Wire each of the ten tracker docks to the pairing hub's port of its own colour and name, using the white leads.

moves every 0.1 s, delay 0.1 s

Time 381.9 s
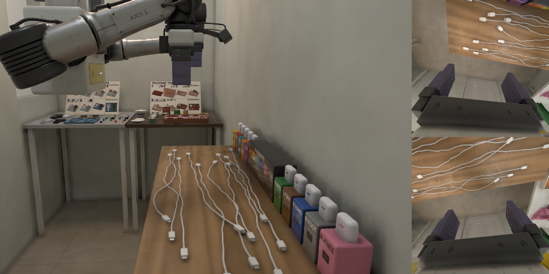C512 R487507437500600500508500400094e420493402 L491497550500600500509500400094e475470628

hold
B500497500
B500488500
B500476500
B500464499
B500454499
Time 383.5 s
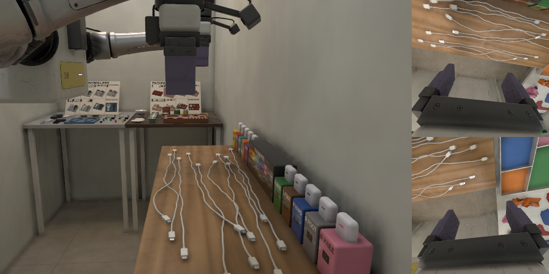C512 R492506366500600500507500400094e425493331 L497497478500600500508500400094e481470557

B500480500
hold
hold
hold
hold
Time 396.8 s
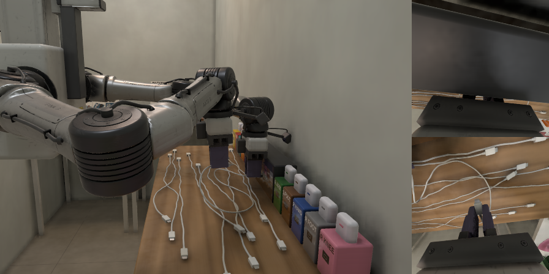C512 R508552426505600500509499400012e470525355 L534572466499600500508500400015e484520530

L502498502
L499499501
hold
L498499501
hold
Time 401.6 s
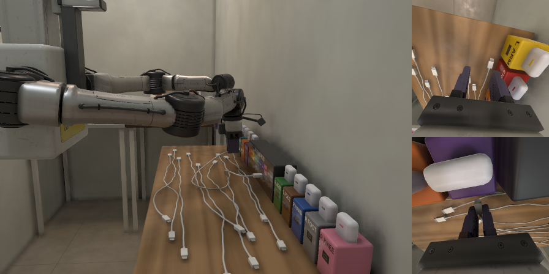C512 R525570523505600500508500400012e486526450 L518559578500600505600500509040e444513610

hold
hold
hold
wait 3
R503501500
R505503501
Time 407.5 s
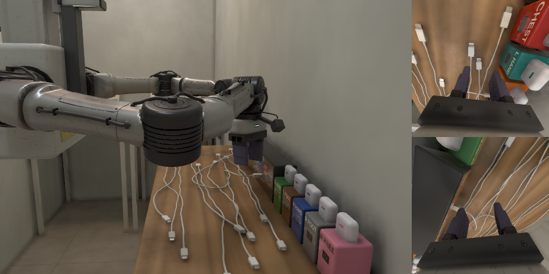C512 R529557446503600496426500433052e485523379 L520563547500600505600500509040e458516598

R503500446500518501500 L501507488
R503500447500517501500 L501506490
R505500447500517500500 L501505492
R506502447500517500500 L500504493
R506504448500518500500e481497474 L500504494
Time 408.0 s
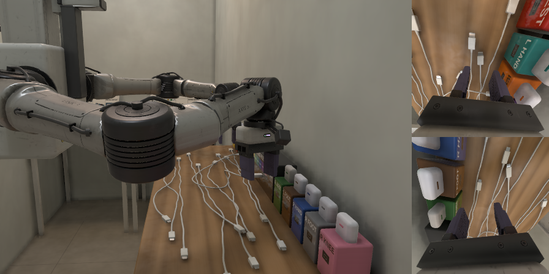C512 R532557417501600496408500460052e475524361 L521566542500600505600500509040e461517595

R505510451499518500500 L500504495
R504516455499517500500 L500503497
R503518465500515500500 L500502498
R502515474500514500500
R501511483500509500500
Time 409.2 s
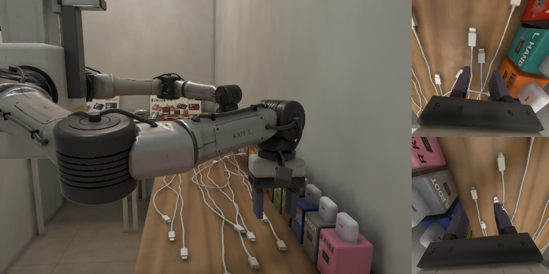C512 R534567393500600495400499492052e466526351 L521568540500600505600500509040e461518594

R495512494502500498500
R493519491503500498500
R494521490503500498500
R496522492502500498500
R498519496
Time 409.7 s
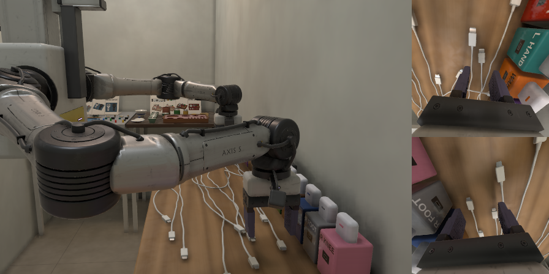C512 R531576389503600500400503492068e460530346 L521568540500600505600500509040e461518594

R498514499501500499500
R499509499
R498504499
R497501499
R494501499
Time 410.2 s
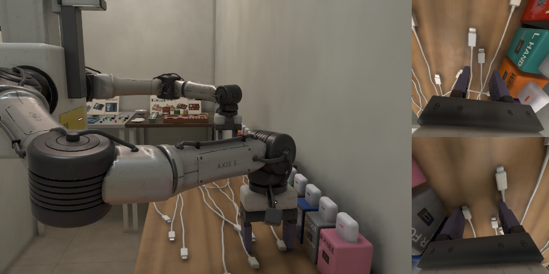C512 R531580389504600501400504492067e459531345 L521568540500600505600500509040e461518594

R491501499
R489501499
R490500499
R493495500e497494496
R498488501500500500482
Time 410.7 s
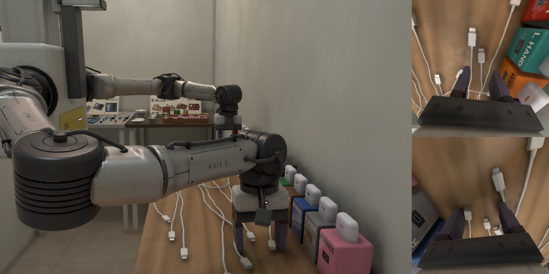C512 R526579388504600500400504492068e456530343 L521568540500600505600500509040e461518594

R505479504499500501500
R511474507498500502500
R516477510497500502500
R517483510497500501500
R513490508497500501500
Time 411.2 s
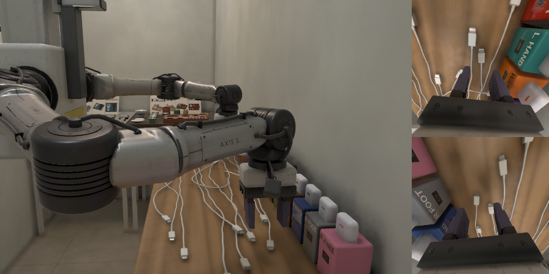C512 R532568392502600497400501492050e463527348 L521568540500600505600500509040e461518594

R508495504498500501500
hold
hold
R500500500
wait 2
R498505499500501500472 L500506500499500500485
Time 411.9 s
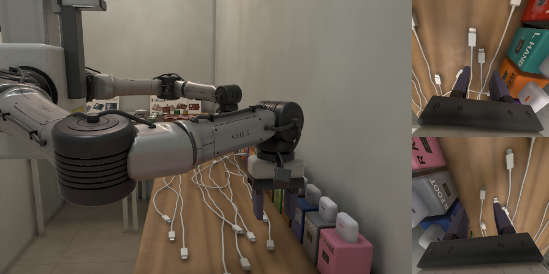C512 R534567393501600495400500492050e465527350 L521568540500600505600500509040e461518594

R497512499 L500512500498500500500
R496520499500502501500 L500519500497500500500
R496524499 L500522500497500500500
R498524500500501500500 L501522501498500500500
R499521500 L501519500
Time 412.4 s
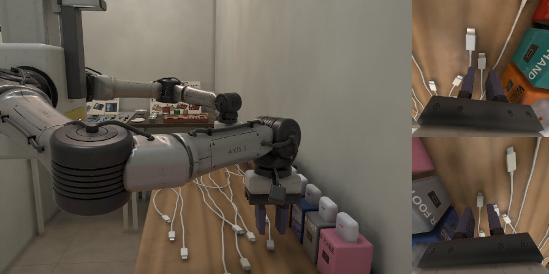C512 R532577392500600495400500495022e464531350 L521577541500600501600500509025e460523594

R500514500 L500513500499500500500
R500508500 L500507500
R500504500
L500501500
hold
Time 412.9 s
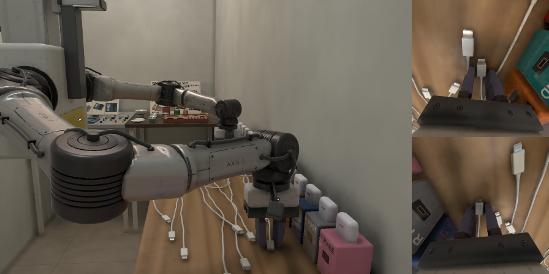C512 R532581392500600495400500495022e464532350 L521581540500600500600500509025e460525594

R500502500499500500478 L500500500500500500475
hold
hold
hold
hold
hold
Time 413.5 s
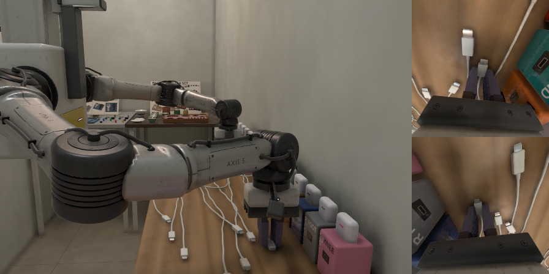C512 R532581392500600495400500495012e464532350 L521581540500600500600500509015e460525594

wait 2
R500494500e502494500 L499495500
R499487500 L499490500500501500500
R499481501500497500500 L499483499500502500500
R499482502501493500500 L498478497500505500500e501485501
R499482502501488500500 L496472495500511500500e502482500
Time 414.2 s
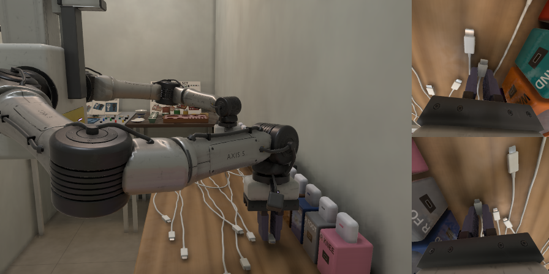C512 R532575393500600495400500492012e464529349 L521576540500600500600500506015e460521595

R498482502500484500500 L495469491500516500500e502485499
R498482501499481500500 L496471481500518500500
R499482500500481500500 L498477471500520501500
R499484496500481501500 L500487464500520501500
R499484492500481501500 L501495460500520500500
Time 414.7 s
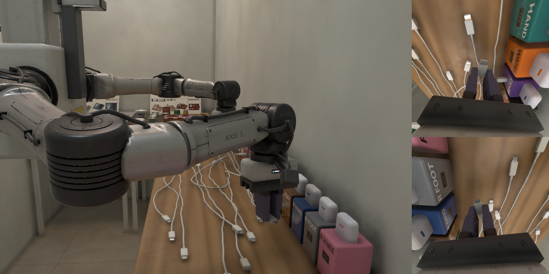C512 R531566393502600495408500462012e463525348 L519562530499600500597501475015e465515589

R499488488500481500500 L501500458500520500500
R500492485500481500500 L502500458500520500500
R501496484500481500500 L502501458500519500500
R502498484500481500500 L502501458499519499500
R502499484500481500500 L502501458499520499500
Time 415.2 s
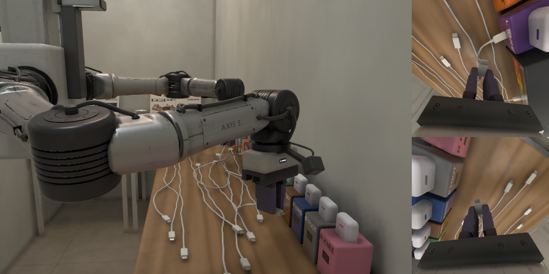C512 R531561386503600496427500432012e460523345 L520562508499600501582501443015e475516574

R501500483500481500500 L502500459500520500500
R501500482500481500500 L502500459500520500500
R501500482500481500500e493496494 L502500458500520500500
R501499482500481500500e493495494 L503500458500520500500
R502500482500481499500e493495494 L503500458500520500500
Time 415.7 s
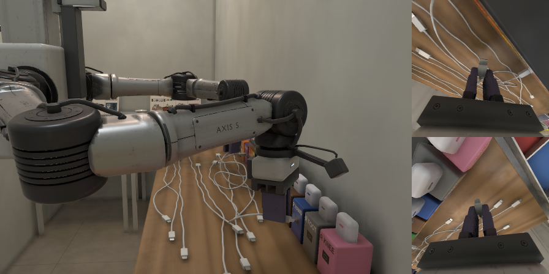C512 R532561377504600497455499411012e457522342 L521562486500600501555501417015e481516555

R503501483500481499500e495499496 L502500458499520499500
R503503483500481500500e496500497 L502500459499520499500
R504505484500481500500 L504503462500519500500
R505506485500481500500 L507508465500519500500
R507508487499482500500 L510513474500515500500
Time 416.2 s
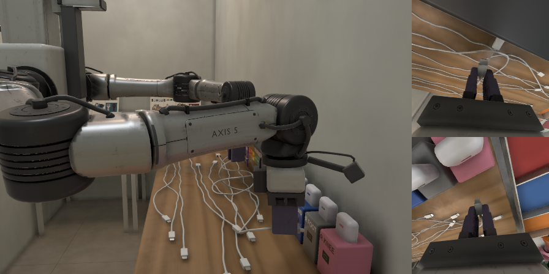C512 R534563368505600499489500401012e455522340 L523563464500600500522500402015e484516534

R509511490499485500500 L512517484500510499500
R510514495500491500500 L511516493500505499500
R510515497 L509513497
R508512499500499500500 L507509500
R505508500 L504505500500500500500
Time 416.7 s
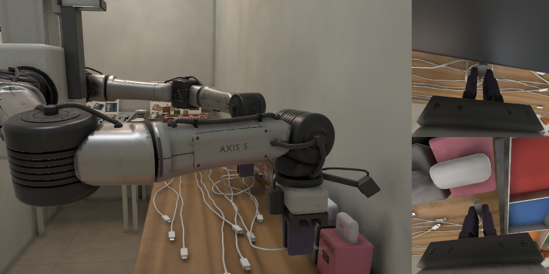C512 R538569364505600500507500400012e458524343 L529570458500600500509500400015e484520526

L501502500
R501501499
hold
hold
hold
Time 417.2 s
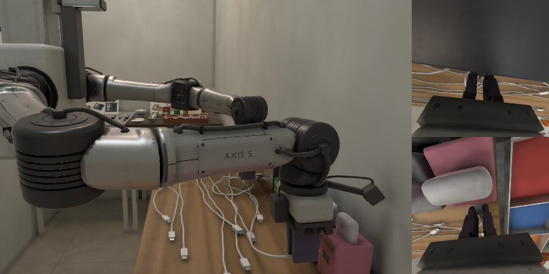C512 R539570364505600500507500400012e458524343 L529571458500600500509500400015e484520526

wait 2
R501501501 L504500500
R502502502 L507501500
R504503502 L508502500
R504503501 L507503500
R504502500 L506503500
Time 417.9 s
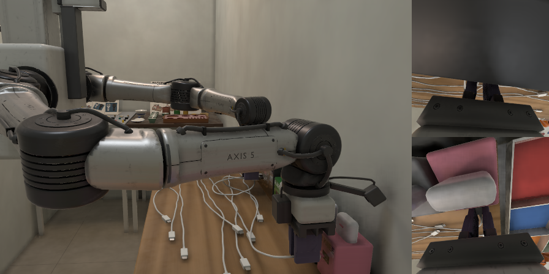C512 R541571365505600500508500400012e459525344 L532572458500600500509500400015e483521524

R505501500 L506502500
R506500500 L507501500
R507499501 L508500501
R508499501 L510499501
R510498501 L512499501
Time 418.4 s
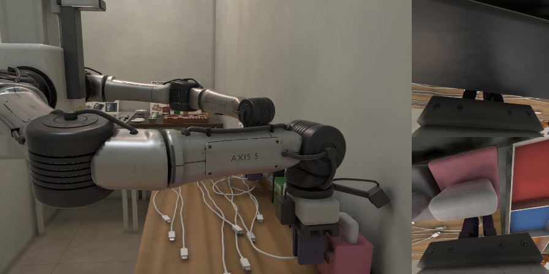C512 R542572365504600500507500400012e461525346 L534572458499600501509501400015e483520522

R511498501 L513499500
R511498501 L512498500
L512498500
L511499500
R504499501 L507500500
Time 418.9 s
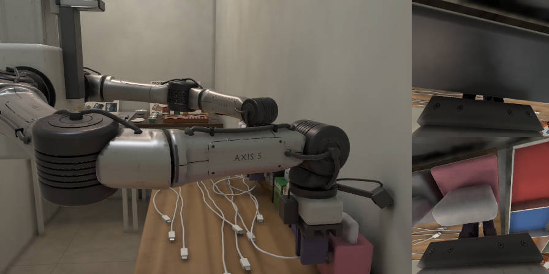C512 R543572365504600500507500400012e463525347 L535572458498600501509501400015e483520520

R499500500 L502502500
R498500500 L501502500
R498500501
R498500501
hold
R498500501501499500514 L501502500499500500514
R498500501501499500508 L501502500499500500506
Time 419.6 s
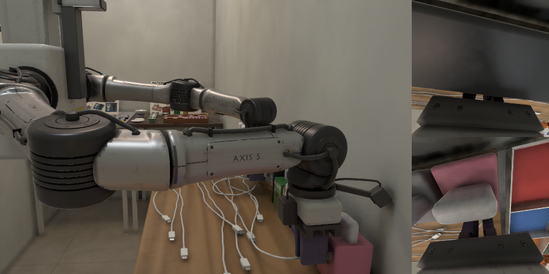C512 R543572365506600500507499400012e460525345 L535572458500600501509501400015e483521522

hold
R498500500500500501500
hold
hold
hold
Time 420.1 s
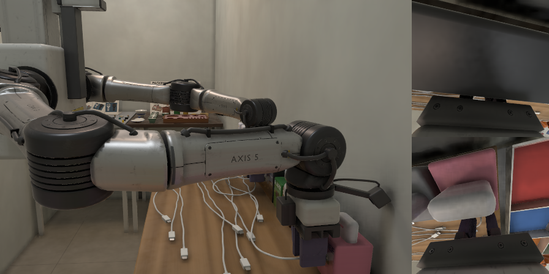C512 R542572365505600500507500400020e460525345 L535573458500600500509500400020e483521522

hold
hold
R500499500 L500499500
R500497501 L500496501
R500491501 L499490501
R499485501500500500522 L497483501
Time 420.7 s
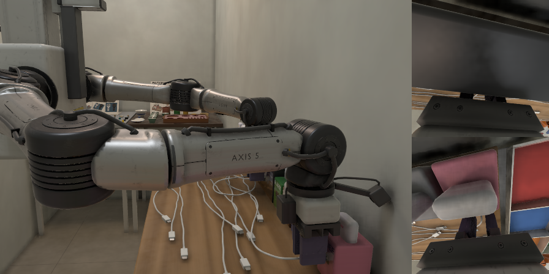C512 R542570365505600500508500400020e460525345 L535571458500600500509500400021e483520522

R497479502500502500500 L494475504501498500500
R495477504500506500500 L491471511501494500500
R493479510500512500500 L487476525500488500500
R492482515500516500500e499491498 L485484539500484500500
R491488520500518500500 L486492547501482500500
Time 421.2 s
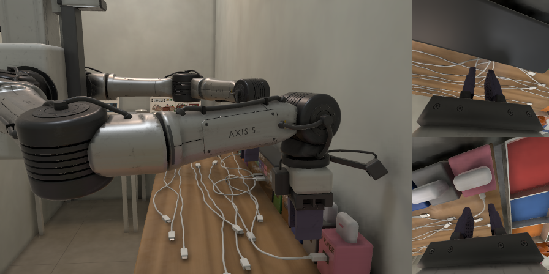C512 R539559369506600499492500400040e459521344 L530559468501600500524500403021e484513537

R490493522500519500500 L488497549501481500500
R491497523500519500500 L491501549500480500500
R493498524500519500500 L494502550500480500500
R495499526501519501500 L495502550501481500500
R495499525501519501500 L496501550501481500540
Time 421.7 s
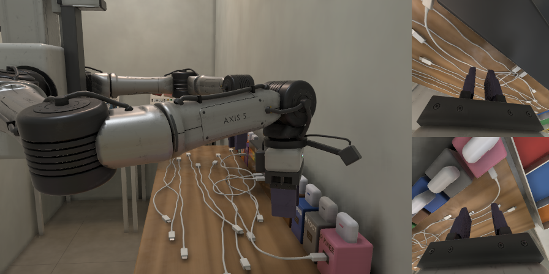C512 R535557381505600498458500409042e461521345 L525558494501600501556500417021e479513562

R495500524500519500500 L497500550501481500540
R495500525500519500500 L497500550501481500540
R497500525500520500500 L497499550501481500540
R498500525500520500500e511499510 L497499550500481500540
R498501525500519500500 L497499550500481500540e479498534
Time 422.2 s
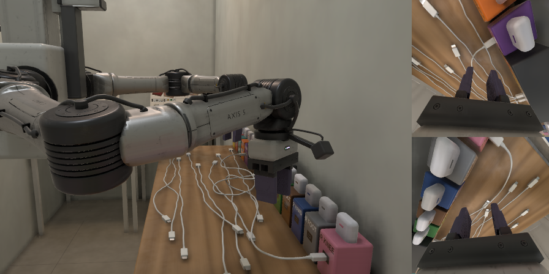C512 R533557395504600496429500430042e465522349 L523558521501600503581501442038e470513582

R498502524500519500500e506496506 L496500551501481500540e477496533
R500504525500519500500e512504513 L496500551501481500500
R501505525500519501500 L495500550501481500500
R500505525501519500500 L495500550501481499500
R499509524500519500500 L495506549501481499500
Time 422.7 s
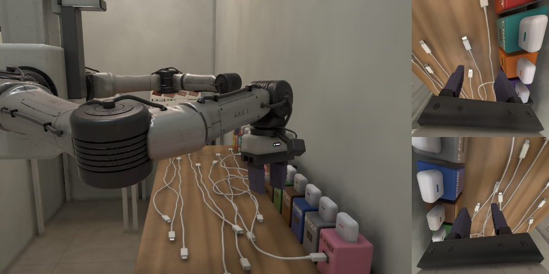C512 R533559408502600495409500459042e471523356 L521558548501600504596501474061e457512598

R498511522500519500500 L494513545500480500500
R498513522500519500500 L495518539500481500500
R498513521500517500500 L496520531501483500500
R498513519500514500500 L496517523501486500500
R499510514500508500500 L498512514500492500500
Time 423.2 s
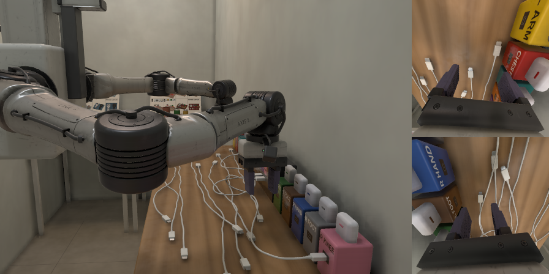C512 R531565419500600494401500490042e475528362 L518566567499600505600500506078e448516607

R500506508 L499507508
R500502504
R500501501
L500500500
hold
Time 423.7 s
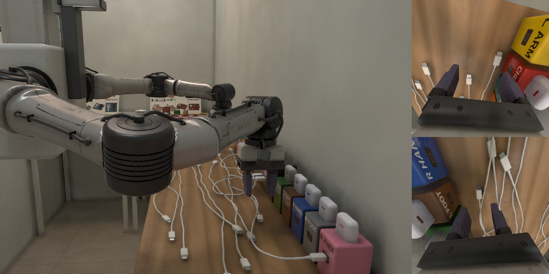C512 R531567421500600494400500492042e476529364 L517568569499600505600500508078e447517608

hold
L502505503499500499500
L503511505498500498500
L503518508498500497500
L503521509498500497500
L503521507498500498500
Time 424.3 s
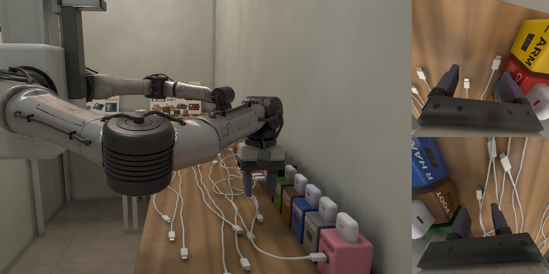C512 R531567421500600495400500492042e476529364 L519573572502600502600497508078e445520609

L502518504
L501513501
L500509500500500499500
L498504500
L496502500
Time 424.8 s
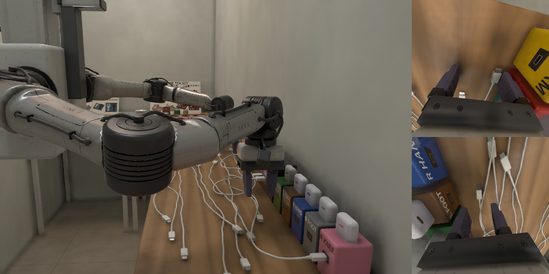C512 R531567421500600494400500492042e476529364 L519580573505600501600495508078e444523609

R500500500 L493502500
L490502499
L487502499
L486502499
L487502499
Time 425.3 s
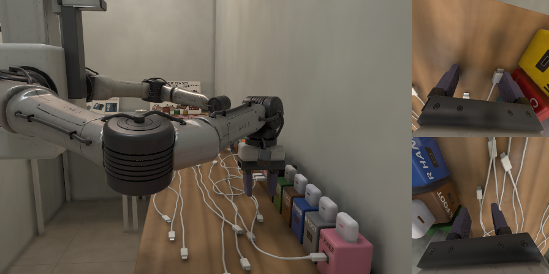C512 R532567421500600495400500492042e476529364 L515580573505600501600495508079e441523611

L489501499
L492496499
L496490498
L504480497501500501500
L510475495502500502500
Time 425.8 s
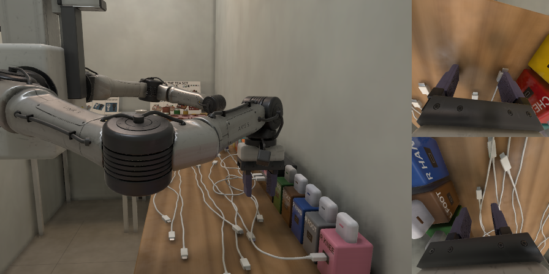C512 R531567421500600495400500492042e476529364 L511578572504600501600496508078e440521612

L514477493502500503500e516489490
L515483493502500502500e517489489
L511489495502500502500
L505494497502500502500
L502497498
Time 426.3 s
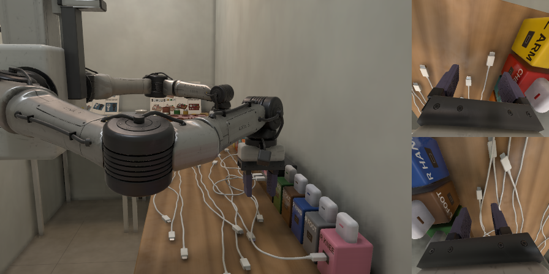C512 R531567421500600494400500492042e476529364 L518568569500600505600499508078e447517607

hold
hold
hold
hold
R499502495500504500470
R497504490500508500500
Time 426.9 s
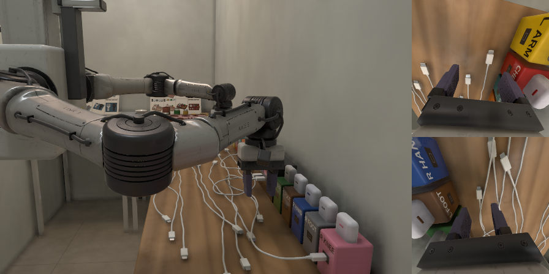C512 R531567421500600494400500494042e476529363 L518568569500600505600500508078e447517607

R495506486499511500500
R493507483499512500500
R492509479499512500500e488500485
R492512478499512500500
R494516481498511500500
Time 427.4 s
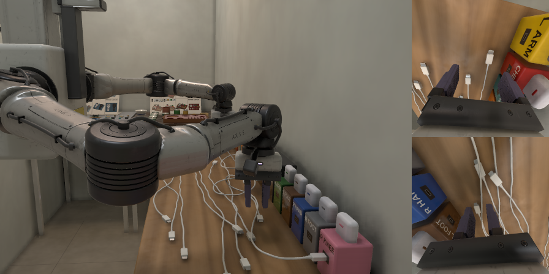C512 R528572411499600493401500515016e471530357 L518568569500600505600500508078e447516607

R495518487499509500500
R497517494
R499513497
R500509499
R500505500
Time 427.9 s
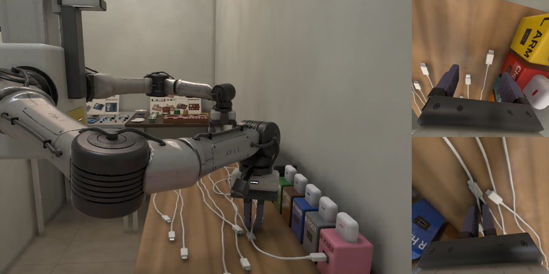C512 R527579407498600492403500523012e468533355 L518568569500600505600500508078e447516607

hold
hold
R500500500500501500488
hold
hold
hold
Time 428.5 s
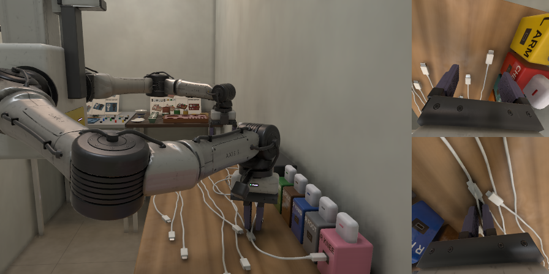C512 R527580407498600492403500524005e468533355 L518568569500600505600500508078e447516607

hold
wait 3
R500499500
R500493500500499500500
R501487500500498499500
R505485500501496495500
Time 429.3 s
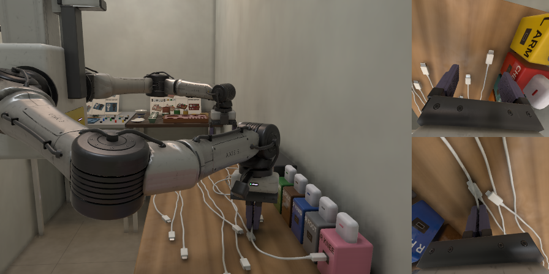C512 R527578408498600492403500523002e468532355 L518568569500600505600500508078e447516607

R510487500502493492500
R514490501502491490500
R518494502502490488500
R519499502502489487500 L500500500
R518503502502489488500
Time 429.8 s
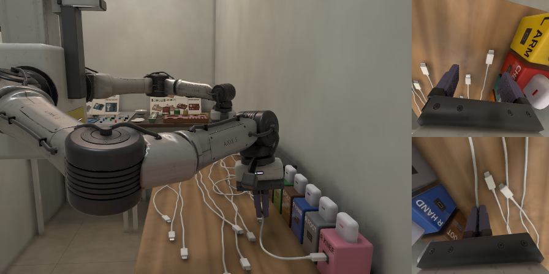C512 R533573408516599497402516509002e467531353 L518568569500600505600500508078e447516607

R514508502502490489500e496501496
R511512501502492491500
R506513501502495495500
R502513502501498498514
R500507501500500499510
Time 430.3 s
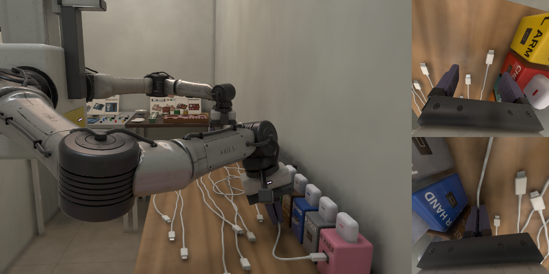C512 R539578409531595503405531496002e465533352 L518568569500600505600500508078e447516607

hold
R500500500
hold
hold
hold
